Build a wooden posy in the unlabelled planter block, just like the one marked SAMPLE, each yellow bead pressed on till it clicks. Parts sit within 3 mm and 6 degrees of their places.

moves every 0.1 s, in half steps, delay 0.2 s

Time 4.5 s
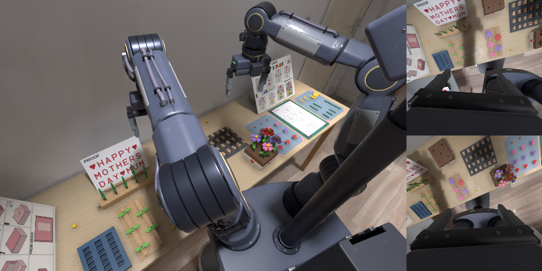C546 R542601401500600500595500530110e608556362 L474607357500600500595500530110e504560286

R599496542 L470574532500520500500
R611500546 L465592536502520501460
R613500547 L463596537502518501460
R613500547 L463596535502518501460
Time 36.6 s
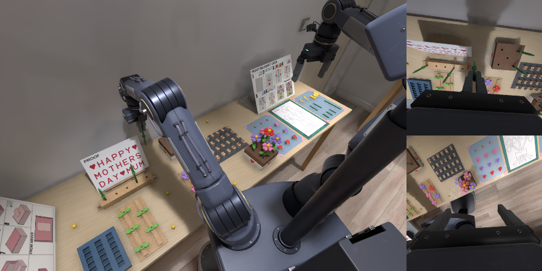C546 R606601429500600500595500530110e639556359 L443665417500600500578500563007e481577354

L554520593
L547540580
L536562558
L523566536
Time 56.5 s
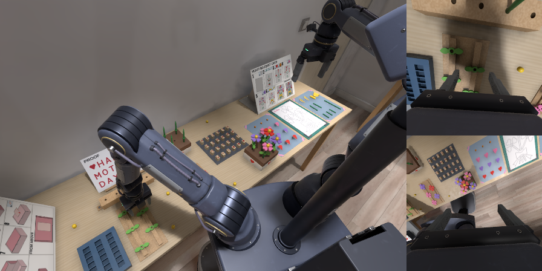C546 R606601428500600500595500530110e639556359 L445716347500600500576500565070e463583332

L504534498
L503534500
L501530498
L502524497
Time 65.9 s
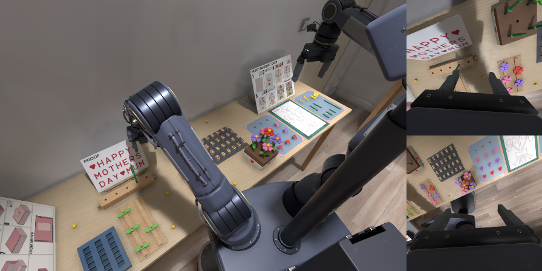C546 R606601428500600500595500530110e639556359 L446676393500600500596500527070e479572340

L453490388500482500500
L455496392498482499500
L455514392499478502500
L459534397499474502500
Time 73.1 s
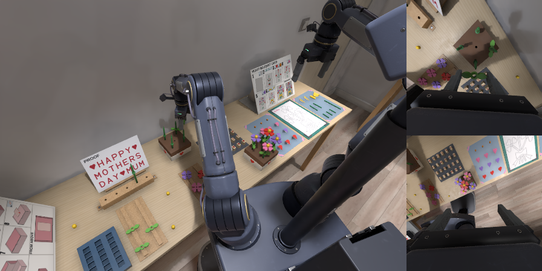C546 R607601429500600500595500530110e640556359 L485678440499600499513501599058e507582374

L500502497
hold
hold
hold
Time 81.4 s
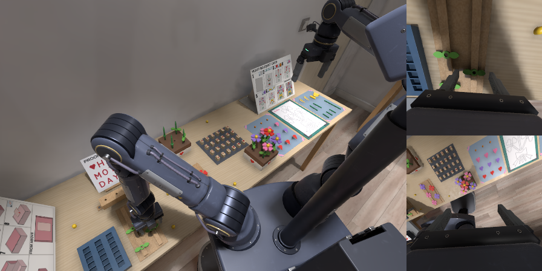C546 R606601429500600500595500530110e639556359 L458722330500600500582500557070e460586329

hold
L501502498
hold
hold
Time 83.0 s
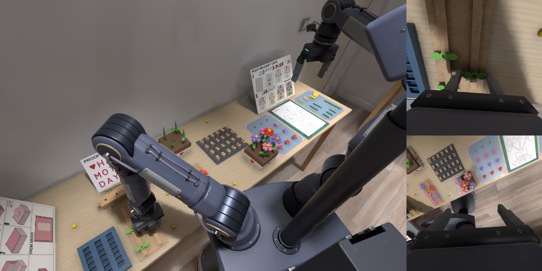C546 R606601428500600500595500530110e639556359 L458723331500600500580500559058e459587331

L501450607500482500500
L500452611500482500500
L501452610502480501500
L502454608502478501500
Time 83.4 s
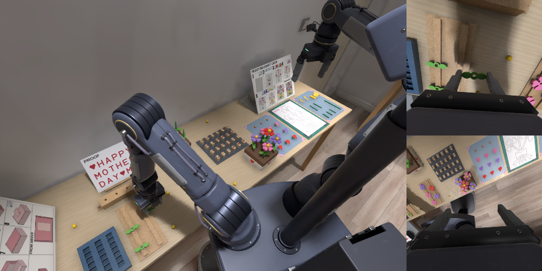C546 R606601429500600500595500530110e639556359 L458713351500600499571500570058e469579339

L502454608501478498500
L500454611501478498500
L499454608500476500500
L501454610502476501500
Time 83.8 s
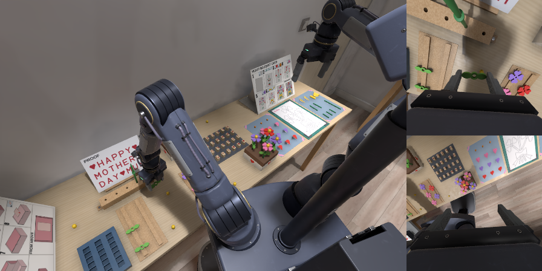C546 R606601428500600500595500531110e639556359 L459705370500600500561500579058e480575348

L502454608502478501500
L501454607500478500500
L501454607500478500500
L501454607500478500500
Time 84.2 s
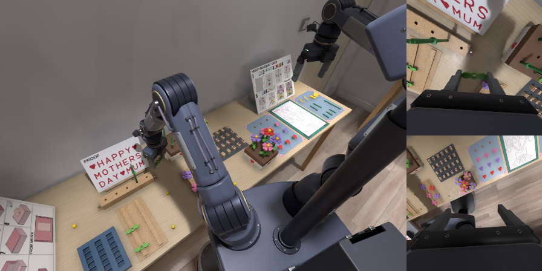C546 R606601429500600500595500530110e639556359 L459695396500600500546500589058e488575356

L499454608502478501500
L499454608502478501500
L499456608502482501500
L501460607500482500500
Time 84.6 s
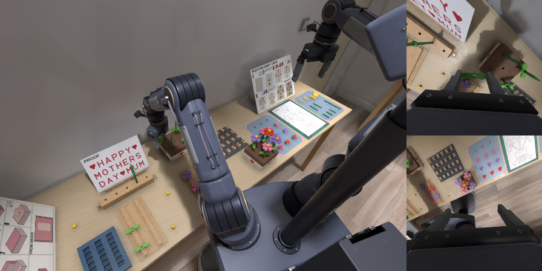C546 R606601429500600500595500530110e640556359 L459685419500600500531500595058e493579365

L501468600501478498500
L499486573503478500500
L501506538502484501500
L500514510502492501500
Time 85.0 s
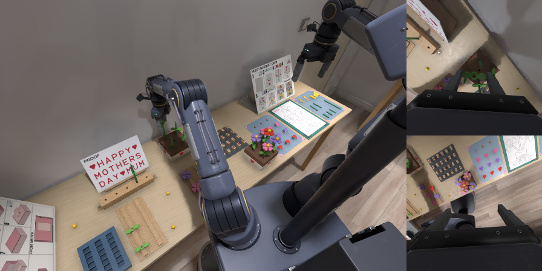C546 R606601429500600500595500530110e640556359 L459679438500600499519501598058e496589376

L500510500
L498504499
L501502498
L501500498
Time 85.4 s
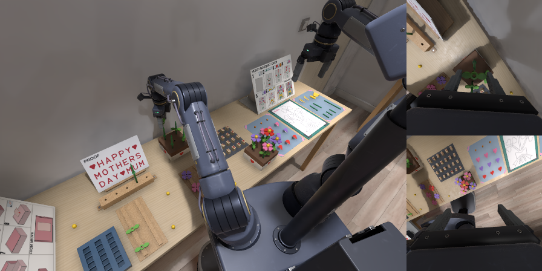C546 R606601428500600500595500531110e640556359 L459680443500600500511500599058e496593379

hold
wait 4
L500514497
L500530497
L500536497
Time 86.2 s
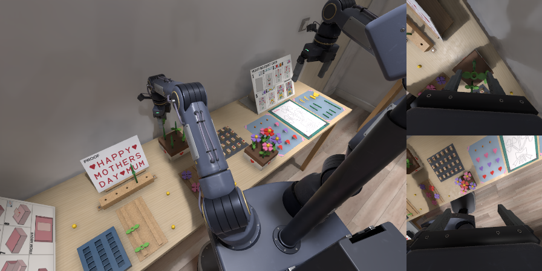C546 R606601429500600500595500530110e640556359 L459681443500600500511500599058e496594379

L500530497
L500528497
L501528498
L501536498
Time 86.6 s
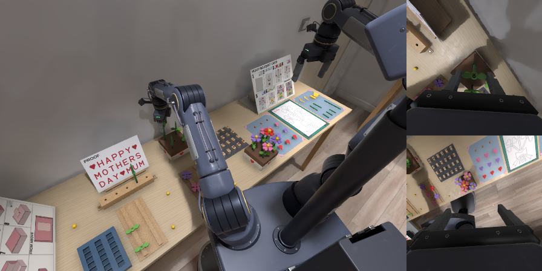C546 R606601429500600500595500530110e640556359 L459688443500600500511500599058e495597381

L501544498
L500550497
L500546497
L500536497
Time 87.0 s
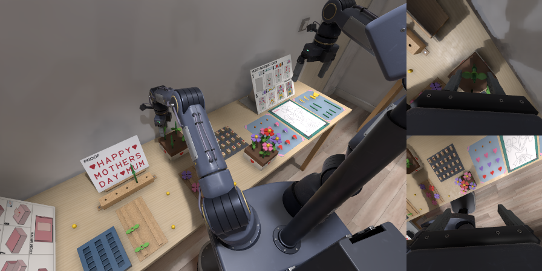C546 R606601429500600500595500530110e640556359 L459696443500600500511500599058e494600382

L501522498
hold
L501500498
hold
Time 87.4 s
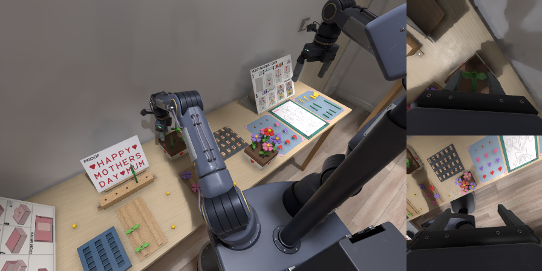C546 R606601429500600500595500530110e640556359 L459703443500600500511500599058e494604384

hold
L501498498500498500515
L501498498500498500512
L501498498500500500500
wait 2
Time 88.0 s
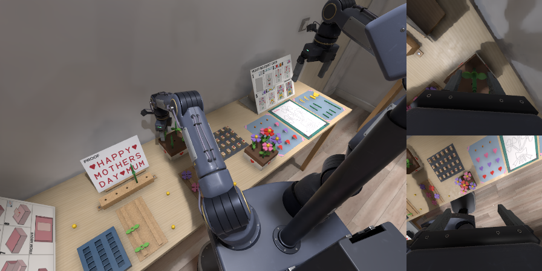C546 R606601429500600500595500530110e640556359 L459703443500600500510500599058e494605384

hold
L500484497
L500460497
L500430497
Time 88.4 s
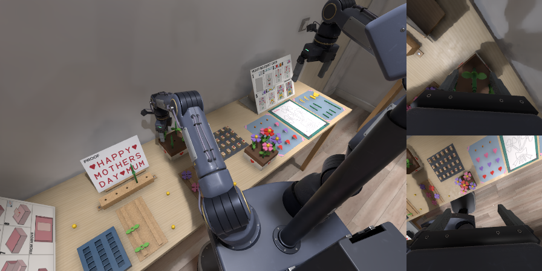C546 R606601429500600500595500530110e640556359 L459703443500600500511500599073e494605384

L501404498500502500500
L497408475500510500500
L489442436500520500500
L483480401500524500500
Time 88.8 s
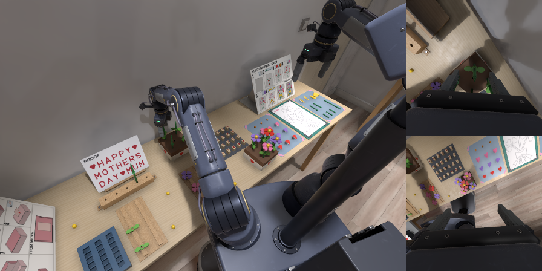C546 R606601429500600500595500530110e640556359 L459693443500600500511500599070e495598381

L481504384500522500500
L479518380498518499500
L481522381498518499500
L481524381500520500500
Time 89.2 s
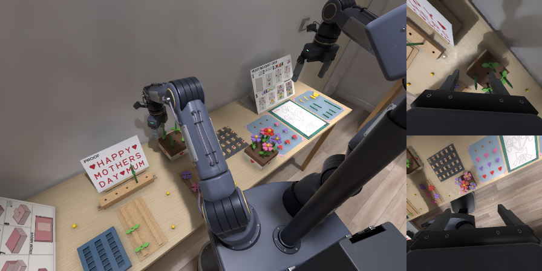C546 R606601428500600500595500531110e640556359 L456684426500600501526499597070e493584370

L482524382500520500500
L481524381499520502500
L481524381497520500500
L481522384498520499500
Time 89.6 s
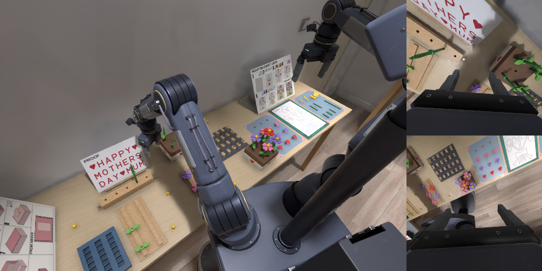C546 R606601428500600500595500530110e639556359 L452689402500600501539499592070e487576358

L481524384500520500500
L481524384500520500500
L481524384500520500500
L481524381500520500500
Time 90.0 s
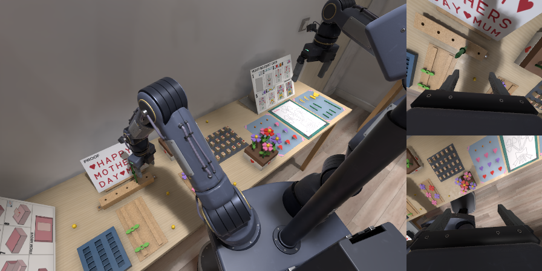C546 R606601429500600500595500530110e639556359 L447694378500600500552500586070e481573346

L481524381499520502500
L481526384499518502500
L483532385498518499500
L484540397498520499500
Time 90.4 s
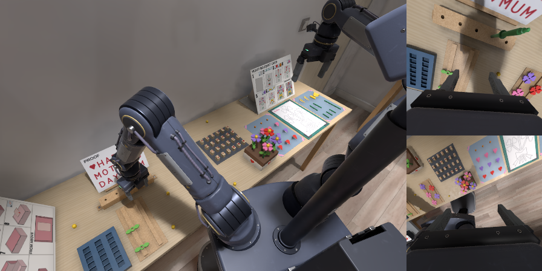C546 R606601428500600500595500530110e639556359 L443699354500600500563500577070e475572334

L486552408500522500500
L490556431500522500500
L496550466500516500500
L500534490
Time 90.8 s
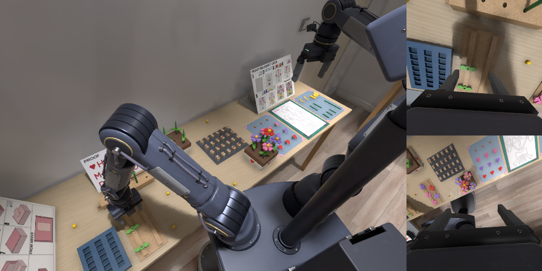C546 R606601428500600500595500530110e639556359 L440706335500600500573500569070e467577324

L501518498
L501506498
hold
L501498498500502500500
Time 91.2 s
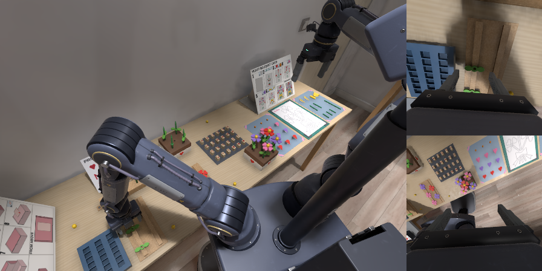C546 R606601429500600500595500530110e639556359 L438716329501600500579500562070e461583323

L501498498
hold
hold
hold
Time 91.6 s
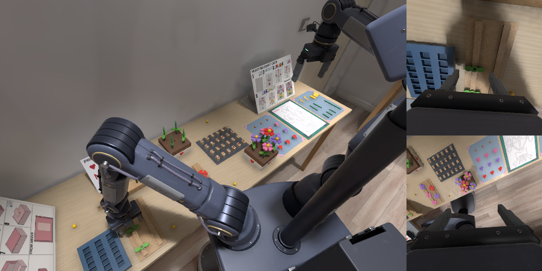C546 R606601428500600500595500531110e639556359 L438716329501600500579500561070e461583323

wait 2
L503512500500500503500
L504524498
L504534498
L503534500
L504530498
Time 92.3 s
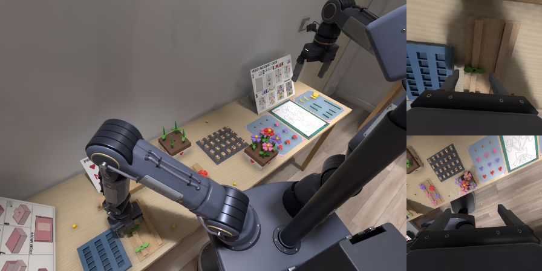C546 R606601429500600500595500530110e639556359 L439720329500600500579500561070e459585323

L504522498
L501514498
L501508498
hold
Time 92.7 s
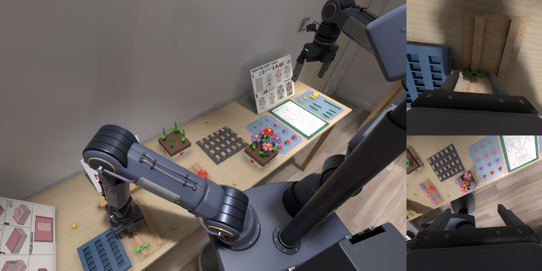C546 R606601428500600500595500530110e639556359 L439726329500600500579500561070e455590324

hold
hold
L502498501500500500484
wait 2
L501498498
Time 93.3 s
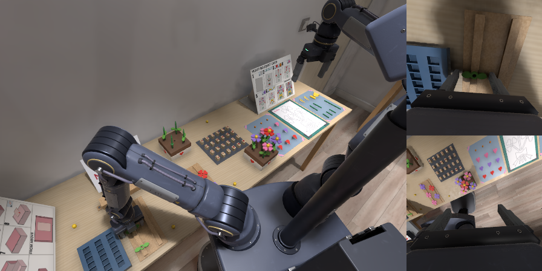C546 R606601428500600500595500530110e639556359 L439726329500600500579500561070e455591325

hold
hold
L503490500500502500500
L503476502500506500495
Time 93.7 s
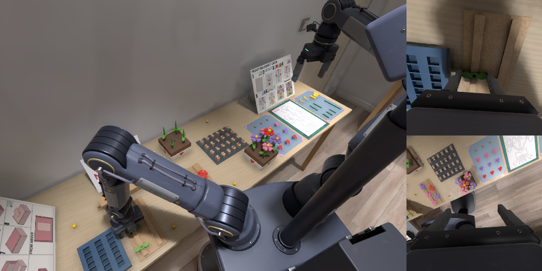C546 R606601428500600500595500530110e639556359 L439726329500600500579500561058e455591325

L509460525500512500500
L520452559500518500500
L528450585500518500500
L532450593500516500500
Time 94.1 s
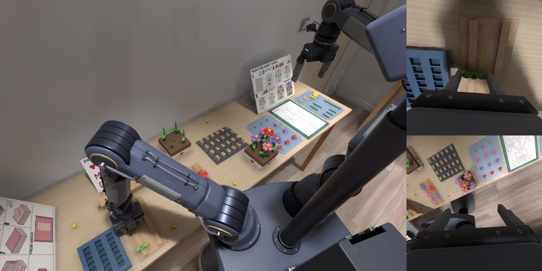C546 R606601428500600500595500530110e639556359 L439722330500600500582500558058e457587325

L534452597500516500500
L532452596500516500500
L532454596500518500500
L532454596500520500500
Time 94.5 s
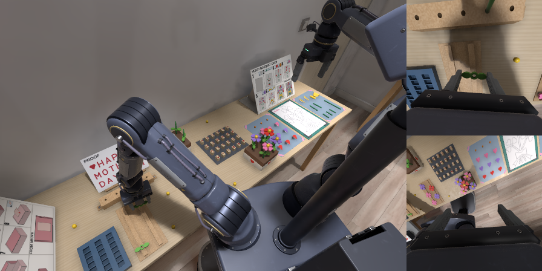C546 R606601429500600500595500530110e639556359 L446711352499600500589501546058e468579336

L531452597500522500500
L531452597501522498500
L532454596501520498500
L532454596500520500500
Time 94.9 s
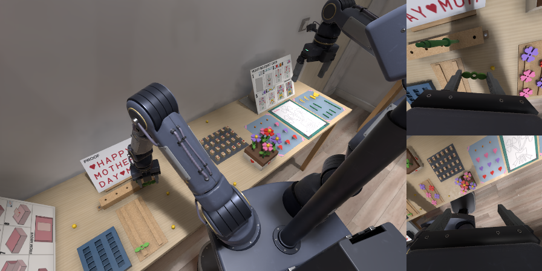C546 R606601429500600500595500530110e639556359 L453701372499600499595501532058e477574343

L531454597500520500500
L531452597500520500500
L532454596503520500500
L532452596502520501500
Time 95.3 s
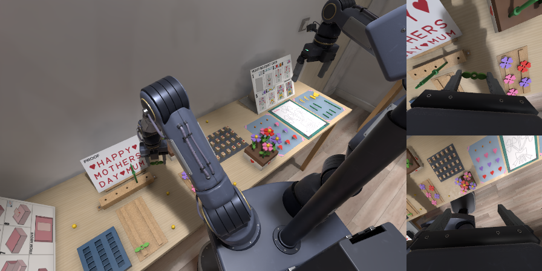C546 R606601429500600500595500530110e639556359 L459692392500600500598500519058e483573348

L532454596500518500500
L532454599500516500500
L529462593501516498500
L528470588501520498500
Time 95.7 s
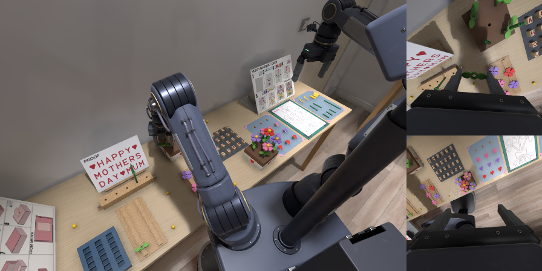C546 R606601428500600500595500530110e639556359 L465683412500600500600500505058e488574355

L521486564500520500500
L513506533502516501500
L504514508
L500512497
